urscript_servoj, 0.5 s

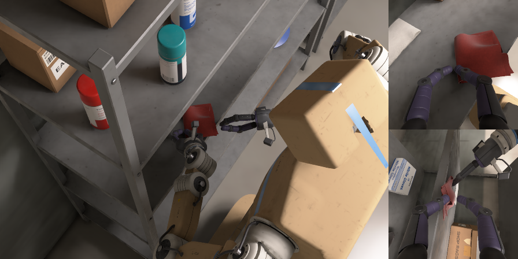R joints 27 41 -115 96 62 -1 41, 331 -125 983, 75 63 -18, 13 11 98, 14, tips 0 -16 146, 0 15 146. L joints 36 13 -77 89 -7 -49 129, 428 -40 970, 57 -46 -68, -75 -63 -21, 4, tips 0 11 146, 0 -9 147. Torso joints 689. Camera 8 523 2578, 23 -34 -91, -83 -56 0
servoj([0.4749, 0.7114, -2.0116, 1.6772, 1.0737, -0.0167, 0.7114]) # right
rq_move(227) # right
set_thumb([0.000, -0.016, 0.146]) # right
set_index([0.000, 0.015, 0.146]) # right
servoj([0.6345, 0.2260, -1.3467, 1.5579, -0.1268, -0.8502, 2.2520]) # left
rq_move(248) # left
set_thumb([0.000, 0.011, 0.146]) # left
set_index([0.000, -0.009, 0.147]) # left
set_torso([0.689])

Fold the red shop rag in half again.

servoj([0.3755, 0.6569, -1.9786, 1.4831, 1.1617, 0.1342, 0.7942]) # right
rq_move(175) # right
set_thumb([0.000, -0.029, 0.146]) # right
set_index([0.000, 0.028, 0.146]) # right
servoj([0.6295, 0.2295, -1.3568, 1.5628, -0.1263, -0.8408, 2.2406]) # left
rq_move(241) # left
set_thumb([0.000, 0.013, 0.147]) # left
set_index([0.000, -0.010, 0.147]) # left
